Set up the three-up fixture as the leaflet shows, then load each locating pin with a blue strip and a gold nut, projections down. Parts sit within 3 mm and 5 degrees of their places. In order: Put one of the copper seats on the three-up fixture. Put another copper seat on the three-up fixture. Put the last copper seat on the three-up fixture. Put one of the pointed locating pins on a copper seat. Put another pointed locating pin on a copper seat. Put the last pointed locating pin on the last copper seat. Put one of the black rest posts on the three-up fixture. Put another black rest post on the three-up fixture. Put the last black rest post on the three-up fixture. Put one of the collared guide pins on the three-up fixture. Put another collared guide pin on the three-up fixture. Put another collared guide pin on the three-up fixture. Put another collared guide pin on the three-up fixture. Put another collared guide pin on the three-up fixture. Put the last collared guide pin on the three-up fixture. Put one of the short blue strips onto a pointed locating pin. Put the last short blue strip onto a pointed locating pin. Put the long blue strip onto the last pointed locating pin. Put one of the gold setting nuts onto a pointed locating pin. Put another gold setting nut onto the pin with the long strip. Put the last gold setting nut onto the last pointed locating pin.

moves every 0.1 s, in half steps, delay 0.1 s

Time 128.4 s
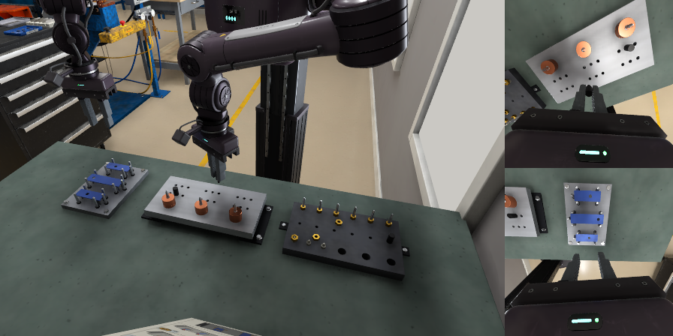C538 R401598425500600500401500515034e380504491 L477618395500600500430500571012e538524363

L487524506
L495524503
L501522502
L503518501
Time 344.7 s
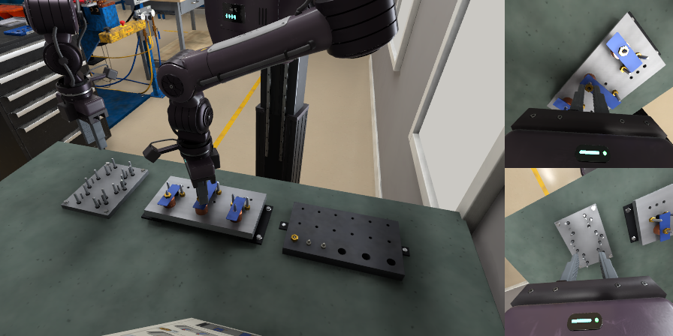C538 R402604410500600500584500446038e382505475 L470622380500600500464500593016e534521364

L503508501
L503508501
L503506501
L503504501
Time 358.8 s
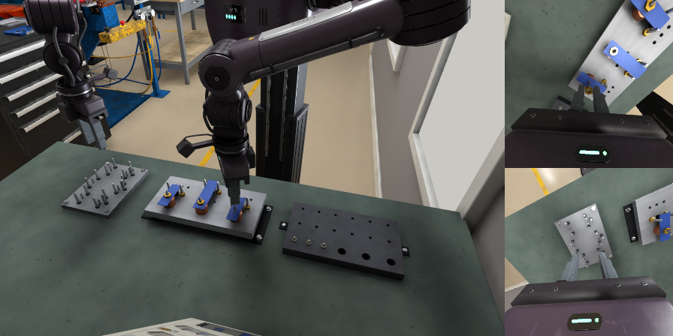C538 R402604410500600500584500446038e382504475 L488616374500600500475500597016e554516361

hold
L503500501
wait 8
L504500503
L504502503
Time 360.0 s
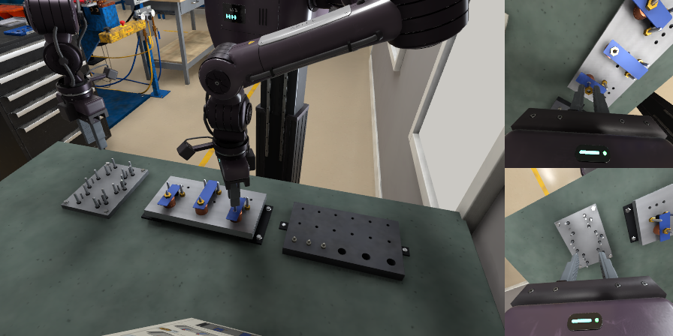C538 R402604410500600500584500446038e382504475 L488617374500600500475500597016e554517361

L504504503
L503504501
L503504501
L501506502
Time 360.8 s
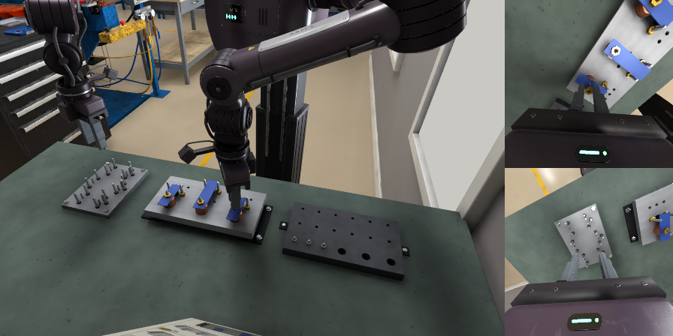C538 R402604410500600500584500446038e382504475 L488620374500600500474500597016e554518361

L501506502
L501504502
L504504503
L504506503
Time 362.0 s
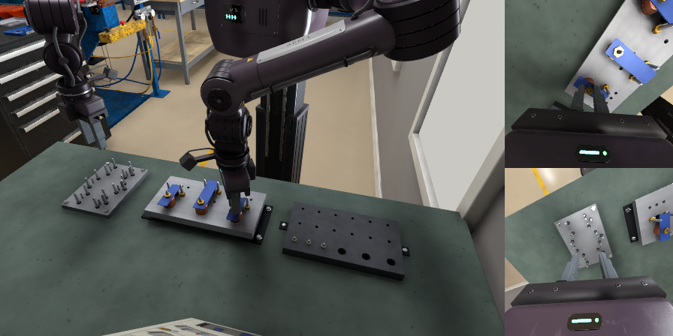C538 R402604410500600500584500446038e382504475 L488624374500600500474500597016e553520361

hold
hold
L503500501
hold
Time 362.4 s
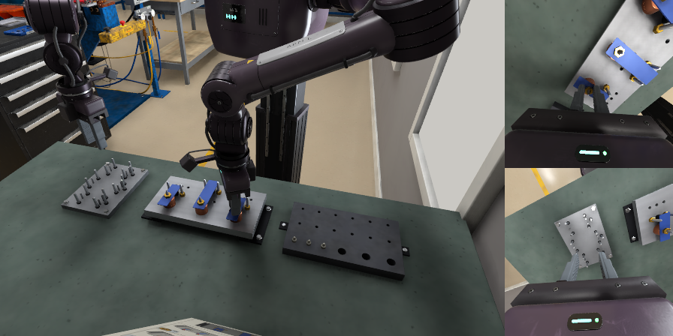C538 R402604410500600500584500446038e382504475 L488624374500600500474500597016e553521361

hold
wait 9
L504500503
hold
hold
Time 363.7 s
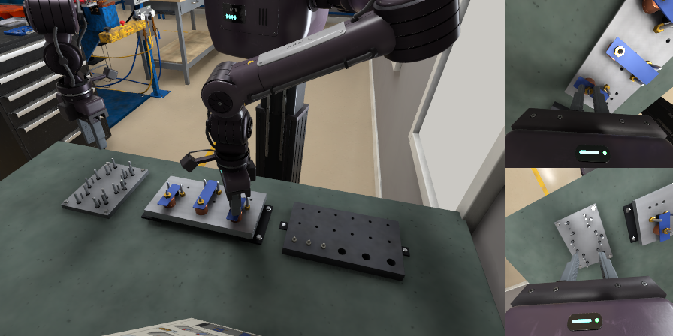C538 R402604410500600500584500446038e382504475 L489625374500600500475500597016e553521361

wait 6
L504500503
hold
hold
L504500503500500500514
L504500503500500500508
hold
hold
hold
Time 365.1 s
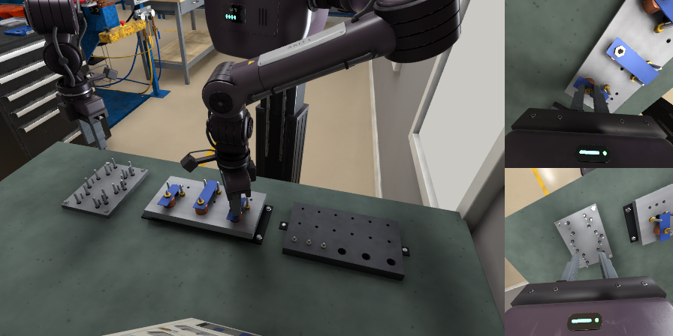C538 R402604410500600500584500446038e382504475 L489625374500600500474500597016e553521361

hold
hold
hold
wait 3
L503494501
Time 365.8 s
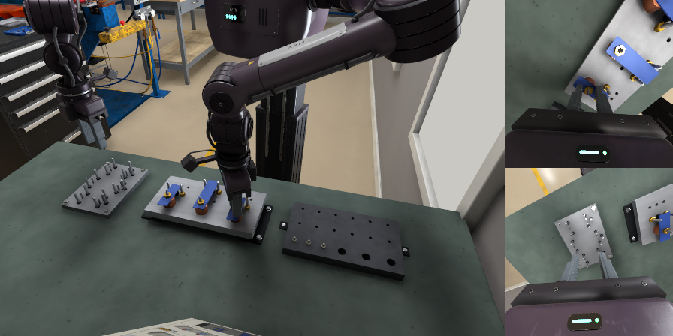C538 R402604410500600500584500446038e382504475 L489625374500600500474500597024e553521361

L503490501
L501484502e496488500
L500480500
L500478500
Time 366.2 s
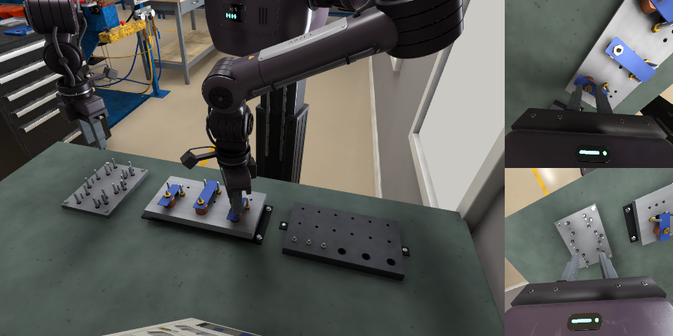C538 R402604410500600500584500446038e382504474 L489622374500600500474500597024e553519361

L501478502
L501474502500498500500
L504468500500496500536
L509464500500492500500
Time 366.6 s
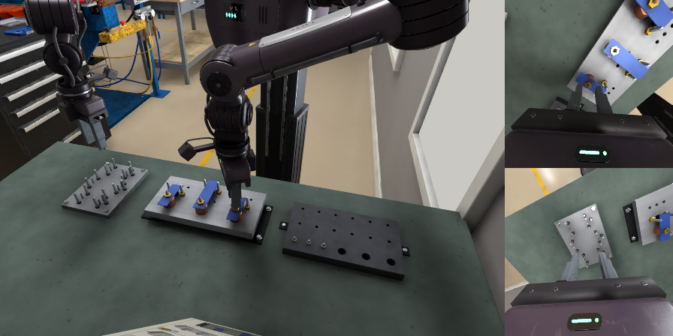C538 R402604410500600500584500446038e382504474 L489617374500600500474500596024e554517361

L516462501500486500500
L523462502500482500500
L534466501500478500500
L546470502500474500500e542478508
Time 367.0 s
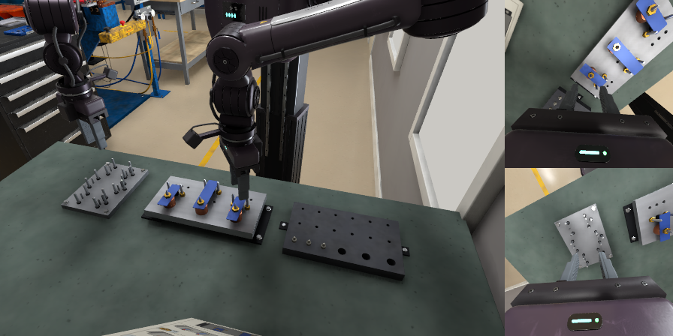C538 R402604410500600500584500446038e382504474 L492609374500600500463500593048e559513362

L553472503500470500500e547466512
L555474503500468500500
L557476503500468500500
L555480502502470499500e554492518
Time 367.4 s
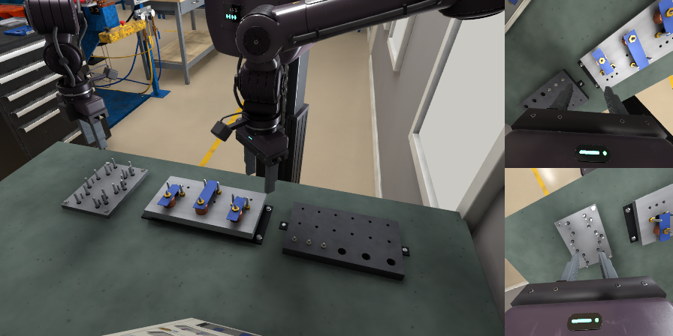C538 R402604410500600500584500446038e382504475 L504603374500600499442500581060e571508364

L550482502502474499500e546484520
L544482503500480500500e538482519
L537484502500486500500
L530488503500490500500
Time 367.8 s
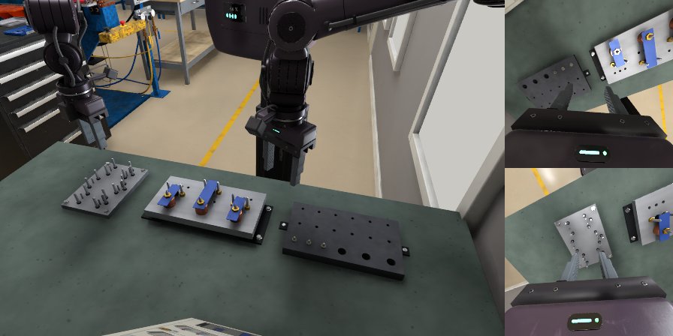C538 R402604409500600500584500446038e382504474 L514599374500600500428500569060e583506369

L523490502499492498500
L516492501
L510494502500498500500
hold
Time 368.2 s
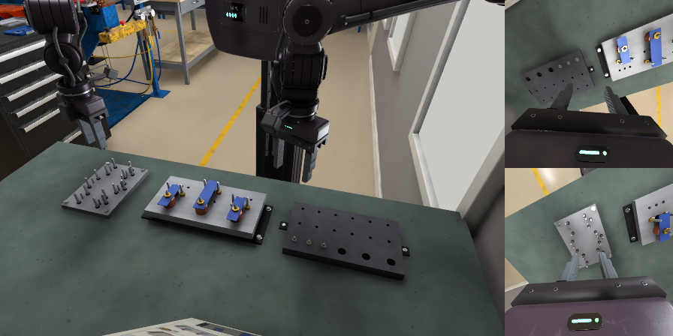C538 R402604410500600500584500446038e382504474 L519597374500600500425500566060e588506372

hold
hold
hold
hold
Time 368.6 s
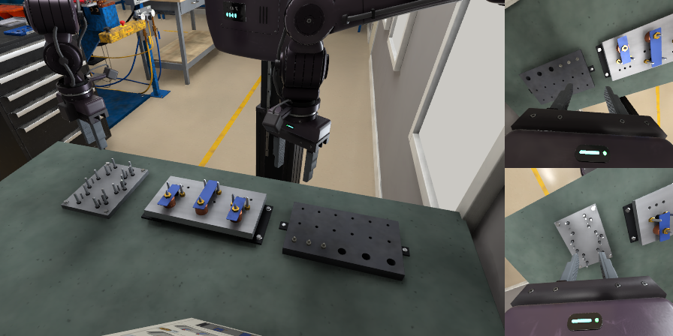C538 R402604409500600500584500446038e382504474 L519597374500600500424500565060e589506372

hold
hold
hold
hold
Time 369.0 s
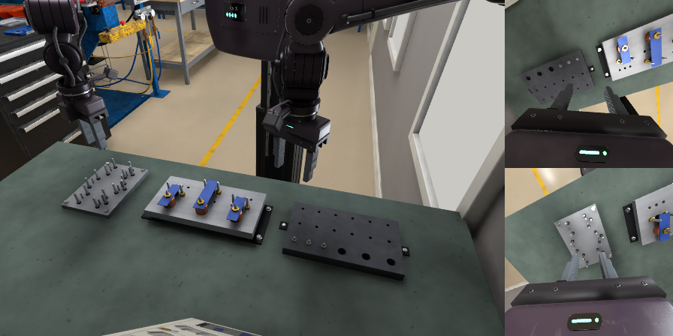C538 R402604410500600500584500446038e382504474 L519597374500600500424500565060e589506372

hold
hold
hold
hold
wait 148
done
